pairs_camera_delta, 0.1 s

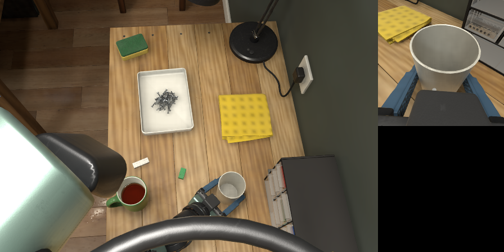R 118 175 1002, 64 -32 70, 66 70 -29, 65. Camera 1027, 3 -40 -91

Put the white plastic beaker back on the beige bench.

position x=+0 y=+0 z=+0 grip=+15
